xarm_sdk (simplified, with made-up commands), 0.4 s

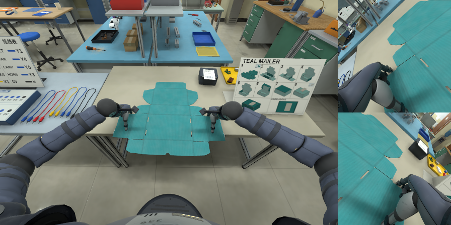R 539 -204 15, -7 0 -100, 100 2 -7, 71, tips 15 -12 123, 16 103 124, 6 44 75, -10 40 66, -21 39 60. L 534 244 15, -7 0 -100, -100 -2 7, 72, tips 15 12 123, 15 -105 124, 6 -44 75, -10 -40 66, -21 -39 59. Base. Head 2 50. Camera 126 3 586, 64 3 -77, 4 -100 0
right.set_servo_cartesian([539.1, -204.4, 15.0, -175.8, -0.1, 91.3])
right.set_gripper_position(627)
right.move_thumb(15.0, -12.3, 123.0)
right.move_index(15.7, 103.3, 124.5)
right.move_middle(6.0, 43.7, 74.6)
right.move_ring(-9.8, 39.7, 66.2)
right.move_little(-21.4, 39.0, 60.0)
left.set_servo_cartesian([534.4, 244.4, 15.1, 175.8, 0.0, -88.8])
left.set_gripper_position(636)
left.move_thumb(15.1, 12.3, 123.0)
left.move_index(15.3, -105.4, 123.8)
left.move_middle(6.1, -43.8, 74.6)
left.move_ring(-10.1, -40.1, 66.4)
left.move_little(-21.4, -39.2, 59.3)
base.move(0.0, 0.0, 0.0)
head.move(2.4, 50.5)

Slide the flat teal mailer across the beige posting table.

right.set_servo_cartesian([526.1, -196.4, 22.7, -177.7, -0.7, 93.3])
right.set_gripper_position(628)
right.move_thumb(14.9, -11.9, 123.1)
right.move_index(15.3, 104.3, 124.5)
right.move_middle(6.1, 44.0, 74.8)
right.move_ring(-9.8, 39.7, 66.0)
right.move_little(-20.9, 38.7, 59.9)
left.set_servo_cartesian([529.1, 237.2, 24.8, 175.2, 0.0, -90.2])
left.set_gripper_position(622)
left.move_thumb(15.0, 12.0, 123.1)
left.move_index(15.2, -103.1, 124.5)
left.move_middle(6.1, -43.8, 74.5)
left.move_ring(-10.2, -40.3, 66.7)
left.move_little(-21.3, -38.5, 60.0)
base.move(0.1, 0.0, 0.0)
